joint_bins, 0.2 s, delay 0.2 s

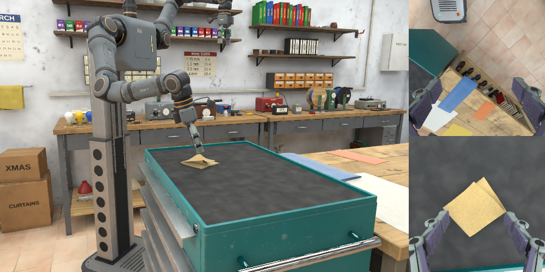R joints 23 26 77 38 -90 140, 572 -345 1022, 21 21 -96, 58 -81 -5, 87. L joints 4 146 110 145 -78 11, 402 337 1416, 0 0 -100, 0 100 0, 106. Torso joints 918. Camera 1014 -1264 1268, -40 89 -20, 91 41 0

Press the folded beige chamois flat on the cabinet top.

128 125 120 123 135 128 210 128 128 128 128 128 128 255 128
